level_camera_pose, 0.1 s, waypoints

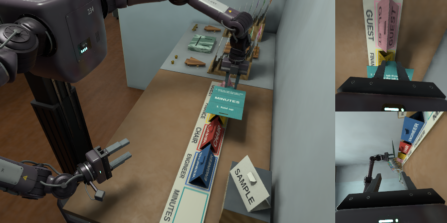R -132 623 521, 76 0 65, 0 100 0, 56. L 288 657 925, -3 99 -10, 95 0 -33, 31. Base. Camera 783, 0 66 75, 100 0 0
R467656380576500565500600500056 L572664481497599490595500467031 B500500500

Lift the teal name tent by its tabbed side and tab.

R467656380576501565499600500056 L572664481497599490595500468000 B449440500
